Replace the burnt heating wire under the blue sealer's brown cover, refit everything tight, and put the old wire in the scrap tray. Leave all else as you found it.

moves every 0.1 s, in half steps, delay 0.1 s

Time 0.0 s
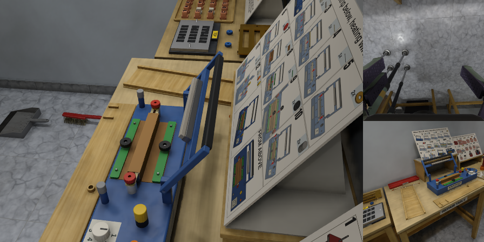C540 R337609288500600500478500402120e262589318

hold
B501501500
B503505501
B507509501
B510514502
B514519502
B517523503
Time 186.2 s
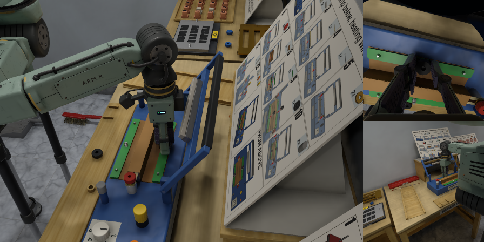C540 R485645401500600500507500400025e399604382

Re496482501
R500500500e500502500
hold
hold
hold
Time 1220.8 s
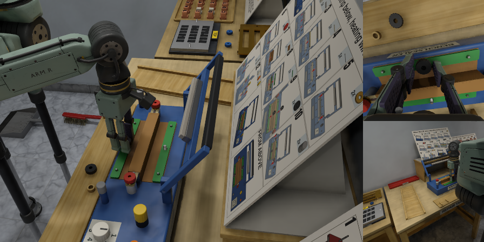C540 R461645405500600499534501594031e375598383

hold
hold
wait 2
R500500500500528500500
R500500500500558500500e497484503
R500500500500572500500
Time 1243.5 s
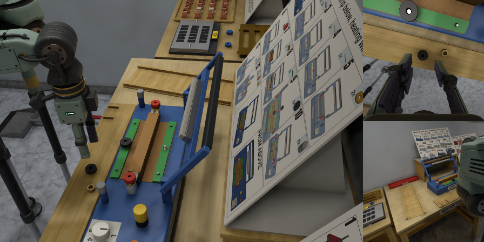C540 R440643397501600500506500400039e349587394

R498540502
R500536502
R502532500
R502524500
R502514502
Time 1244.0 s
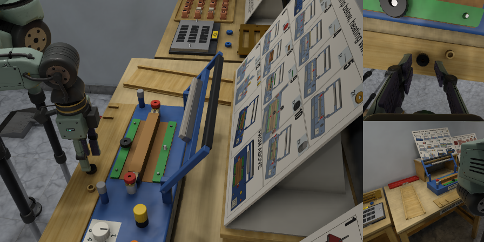C540 R439653397501600500499500400039e348591393

R500504500
hold
hold
hold
R500502500
R500506500
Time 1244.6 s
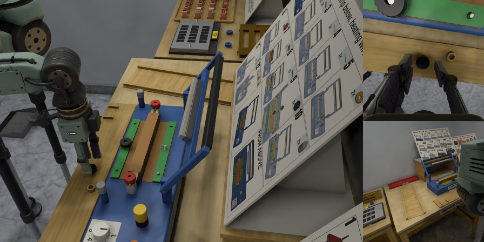C540 R439655397501600500499500400039e348592393

R500510500
R500512500500500502500
R500512500
R498512500
R498510500
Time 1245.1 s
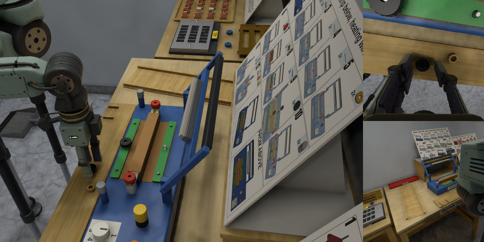C540 R439658397500600500499500400039e349593392

R500510500
R500510500e502498500
R500508502
hold
hold
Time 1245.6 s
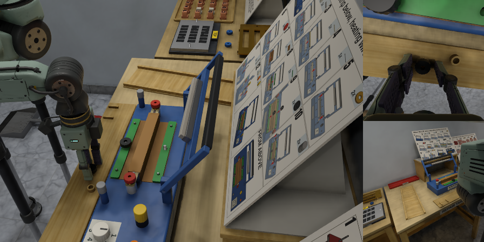C540 R439660397500600500499500400039e349593392

hold
hold
R500500500500500500483
hold
hold
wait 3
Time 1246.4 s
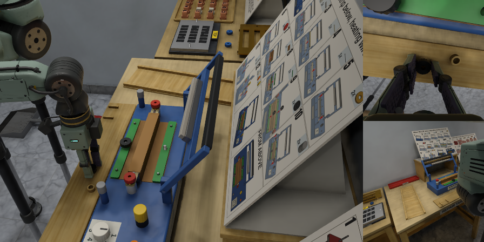C540 R439660397500600500499500400026e349593392

hold
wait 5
R500490500
R500478498
R500472498
R500470500
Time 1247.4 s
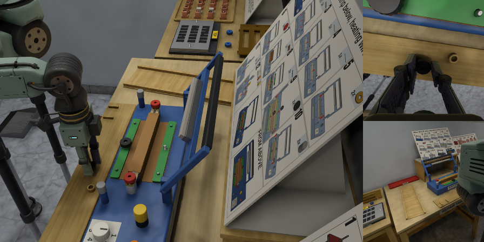C540 R439657397500600500499500400026e349592393

R500470502
R500468500
R502466500e503478505
R502462502
R502458500
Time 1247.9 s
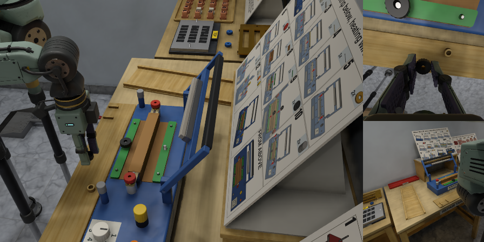C540 R439648397500600500499500400026e349588394

R502458498502500500500
R505460497
R510462500
R527470500e528476496
R541484501
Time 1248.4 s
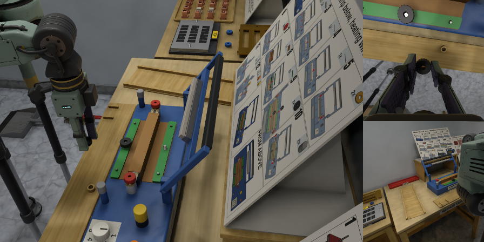C540 R441637397500600500499500400026e350584394

R547494502
R546498504
R546498504
R548498504e547490490
R551498503
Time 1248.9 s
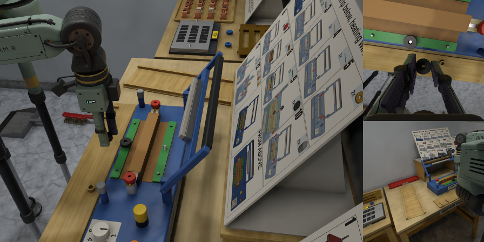C540 R454635398500600500499500400026e363581390

R551498503
R546500504
R546502504
R546502504e544492495
R544500506
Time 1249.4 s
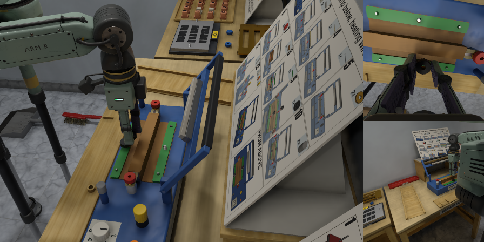C540 R467635399500600501499501400026e377580388

R542500505
R542500505
R542500505
R539500507
R536506506e536498504
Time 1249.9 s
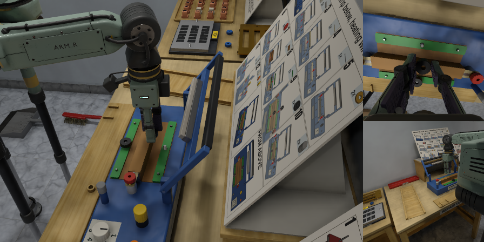C540 R479635401500600500499500400026e389579387

R532512503
R522518501
R510524500
R502526500
R500524502
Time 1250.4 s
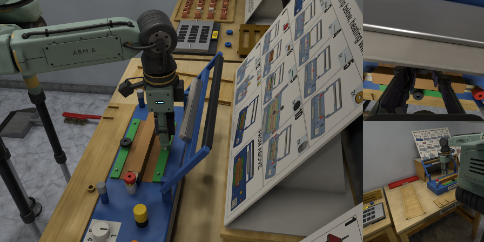C540 R485640401500600500499500400026e396581387

R500514502
hold
hold
R498500498
R497502497
R497504497
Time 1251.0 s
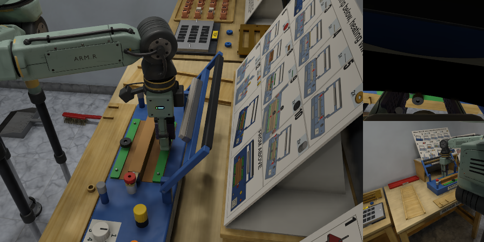C540 R485642401500600500499500400026e396582386

hold
R498502500
hold
hold
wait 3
R502500498
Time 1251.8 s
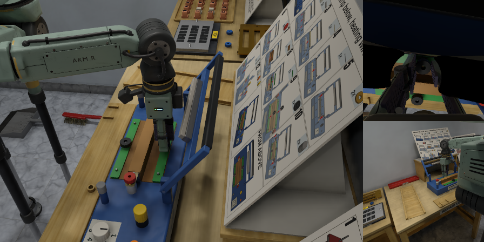C540 R484643401500600500499500400026e395583386

hold
hold
R500502500
hold
R500502500
hold
R500504498
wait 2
R500506500
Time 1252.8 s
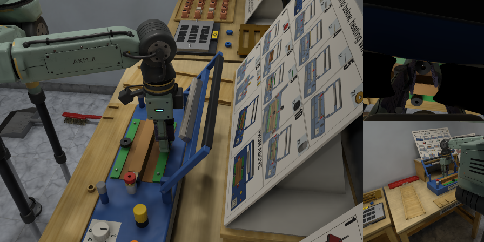C540 R484643401500600501499501400026e395583386

hold
hold
R501500496
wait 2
R500502498
hold
R498504498
hold
R500500500
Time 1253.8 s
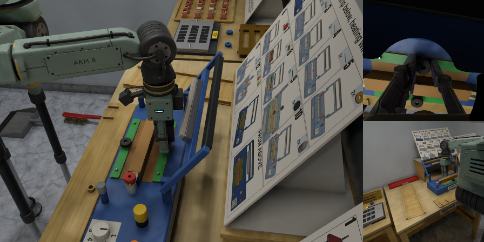C540 R484644401500600500499500400026e395584386

R500500498
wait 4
R498500498500504500500
R498500498500528500500
R500500498500556500500
R500502498500574500500e500502498
R500502498500580500500
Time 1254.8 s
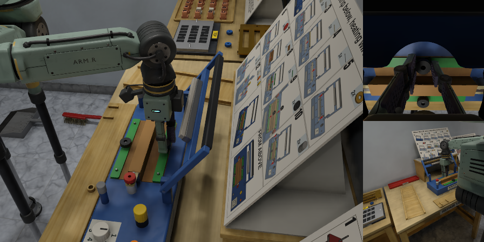C540 R484644401500600500479500402026e395583386

R500502498500584500500
R500502498500588500500
R498502498500588500500e498512498
R499502496500590500500
R498502498500588500500
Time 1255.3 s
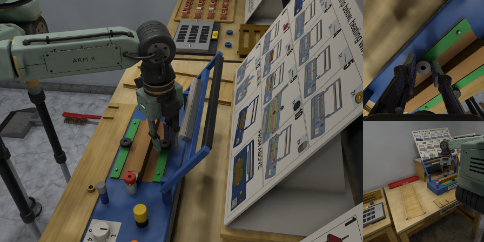C540 R484644401500600500416500446026e395583386

R500502498500584500500e498498500
R500502498500578500500e499512496
R501502496500566500500
R501502496500540500500
R501502496500516500500
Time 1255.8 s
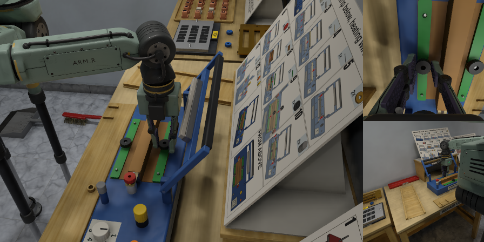C540 R484644401500600501401500517026e395584386

hold
hold
R500500500500500500500
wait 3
R500500498500500500515
R500500500500500500508
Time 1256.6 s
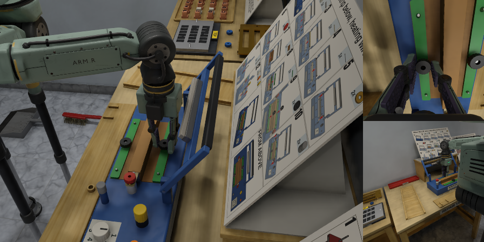C540 R484644401500600501403500524026e395583386

hold
R500500500
R500500498500490500500
R498502498498464500500
R498502500498438500500
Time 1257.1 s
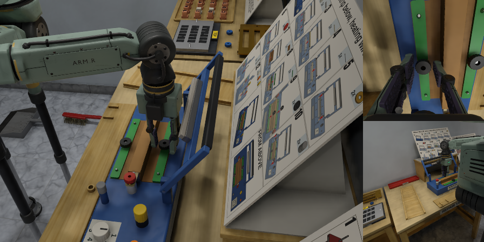C540 R484644401500600501402500521034e395584386

R500500500500424500500e501516496
R500500500500420500500
R500500500500414500500
R500500500500410500500e505518495
R502500500500410500500
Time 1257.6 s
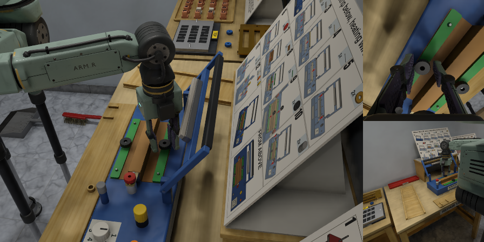C540 R484644401500600501412501453034e395589384

R502500500500414500500
R502500500500414500500e505516497
R500500500498420500500
R500500500498424500500
R500502500500440500500
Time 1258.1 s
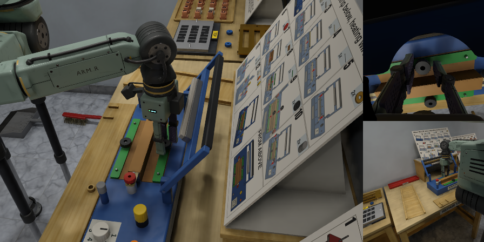C540 R484644401500600500474500403034e396594383

R500502500500468502500
hold
R500500500500500500500
Re498492502
hold
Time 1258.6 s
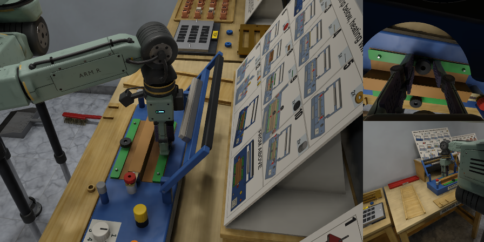C540 R484645401500600500502500400034e397596383

hold
R500500500500500500489
hold
hold
hold
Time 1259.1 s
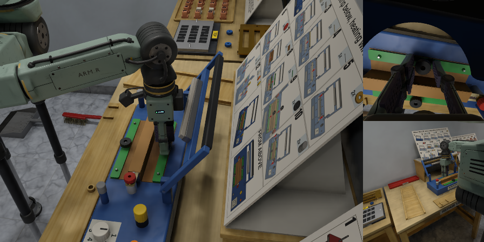C540 R484645401500600500502500400030e397595383

hold
hold
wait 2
R500500498500530500500
R498500498500560500500
R498500498500574500500e495484503
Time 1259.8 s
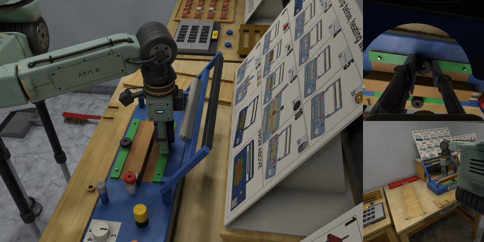C540 R484645401500600501493501400026e397595383

R498500498500580500500
R498500498500586500500e495480503
R498498498500590500500
R498500498500590500500e495476505
R498500498500590500500
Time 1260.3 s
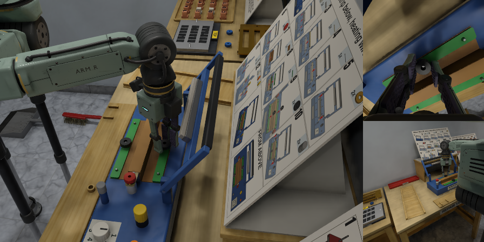C540 R484645401500600501426501432026e395591384

R498500498500588502500
R498500498500586502500e496476507
R498498498500580500500
R497498497498568500500
R497498497498540502500
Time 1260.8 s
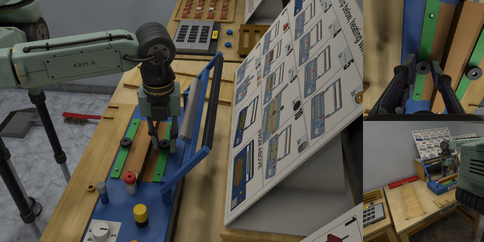C540 R484645401501600501400501506026e395585386

hold
R497498497500502500500
hold
R500500500
hold
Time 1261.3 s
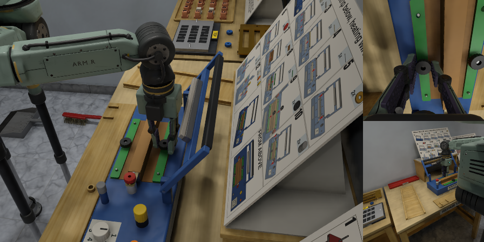C540 R484645401501600501403501524026e394584386

hold
hold
R498500500500500500508
hold
hold
hold
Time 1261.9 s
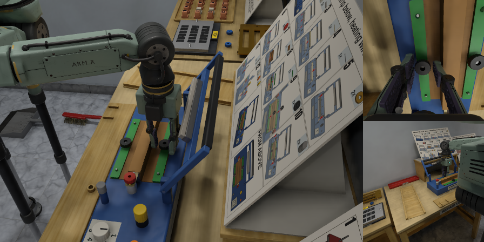C540 R484645401501600501403501524034e394584386

R502500500500498500500
R500498500500476500500
R498498498500450500500
R498500498498432500500e501514496
R498502500498422500500
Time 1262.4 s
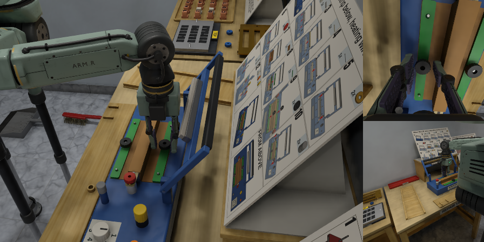C540 R484644401501600501400501499034e395586385

R498500500500414502500
R500500500500412502500e505520495
R500500500500410500500
R500500500500410500500e503516497
R502500500500414500500
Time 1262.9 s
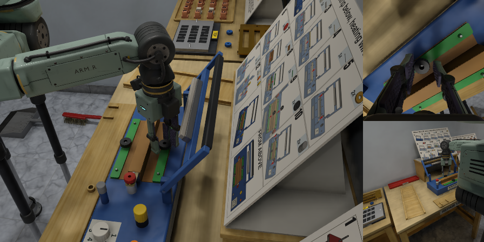C540 R484644401500600501433501426034e395592384

R502500500500416500500
R500500500500422500500e505514497
R500500498500430500500
R500500500500454500500
R500500500500482500500
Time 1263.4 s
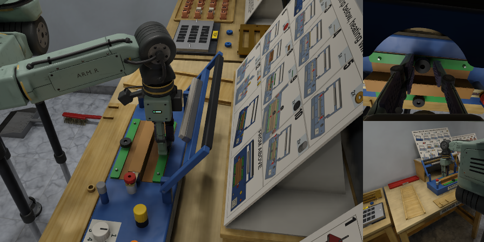C540 R484644401500600501499501400034e396596383

hold
hold
R500500500500502500489
hold
hold
hold
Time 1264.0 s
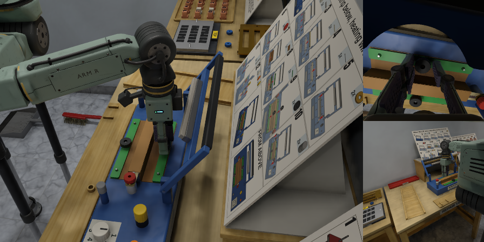C540 R484644401500600501502501400030e396597383

hold
hold
R500500498500528500500e498490502
R500500498500558500500
R501500496498574500500
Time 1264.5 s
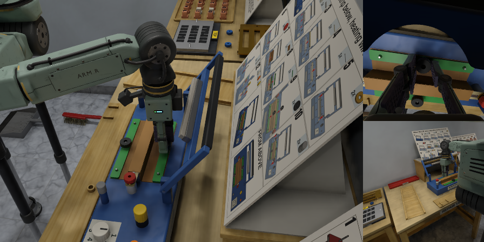C540 R484644401500600501494501400026e396596383

R503500497498582500500e499480504
R501500496500586500500
R501500496500590500500e497478505
R501500496498590500500
R501500496498592500500e497476505
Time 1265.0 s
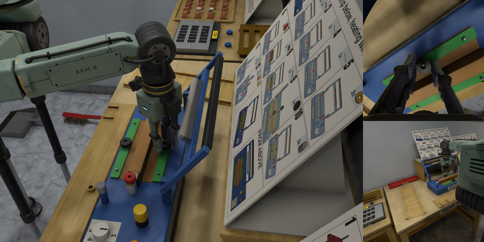C540 R484644401500600501427501432026e396592384

R501500494498588500500
R499500494498584502500e496476507
R499500494498580502500
R499500496498570500500
R499500496498542500500
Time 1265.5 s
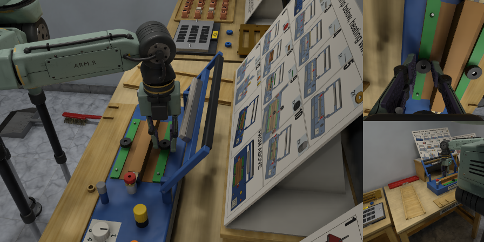C540 R484644401500600501400500506026e395586385

hold
hold
R500500500500500500500
hold
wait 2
R500500500500500500515
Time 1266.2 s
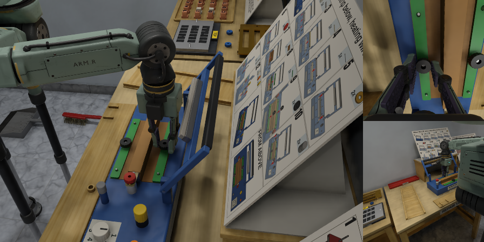C540 R485644401501600501403501524026e395585386

R500500500500500500507
hold
hold
R500500500500498500500
R498500498500476500500
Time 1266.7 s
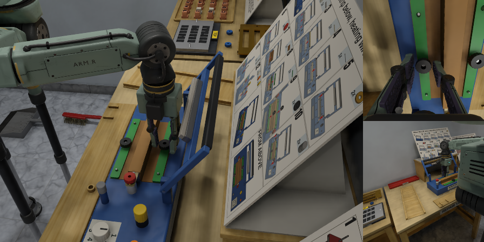C540 R485644401501600501403501524033e395585386

R497500495500450500500
R497500495500430500500e501516496
R501500496498422500500
R500498498498416500500
R500500500500412500500e505518495
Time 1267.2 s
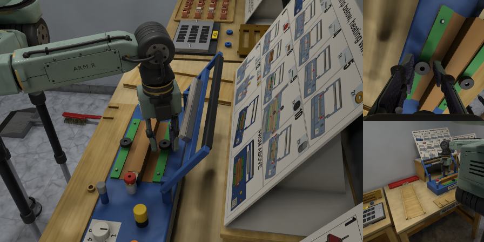C540 R484644400501600500405501468033e395589385

R500500500500410502500
R502500500500412500500
R502500500500412500500e505516497
R500500502500414500500
R500500502500422500500
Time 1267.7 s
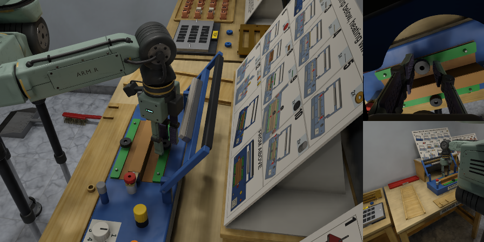C540 R484644400500600501460501408033e396595383

R500502500500428500500e504512499
R500502498500454500500
R500500500498482500500
hold
R500500500
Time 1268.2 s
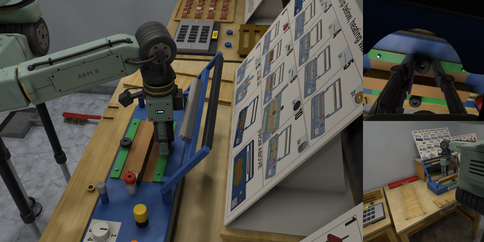C540 R484644401500600500503500400033e397597383

R500500500500502500490
hold
hold
hold
R501500496500500500500
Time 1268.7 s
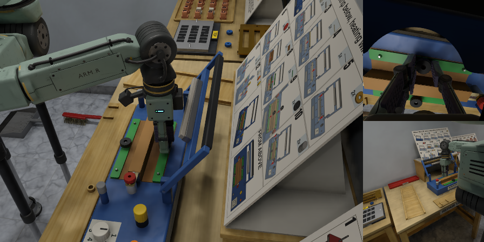C540 R484644401500600500502500400026e397597383

hold
hold
R499500496500530500500
R498502498500560500500e496488501
R498502498500576500500
R498502498500580500500
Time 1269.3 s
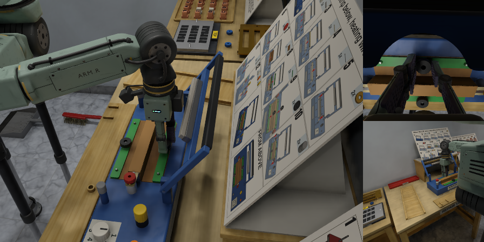C540 R484644401500600501481501402026e397596383

R498502498500586500500e495482505
R498502498500590500500
R497502497500592500500e495478505
R497502497500592500500
R497502497500590502500
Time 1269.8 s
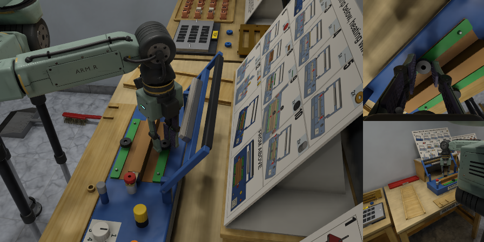C540 R484644401501600501416501445026e395591384

R497502497500586502500e497476505
R497502497500580502500
R495502497500568502500
R495502497500542502500
R495502497500516502500
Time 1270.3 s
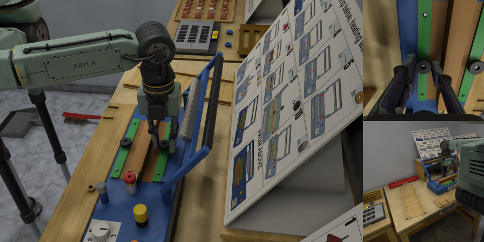C540 R484644401501600500402501518026e395587385

hold
hold
R500500500500500500500
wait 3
R498500500500500500514
R498500500500500500507
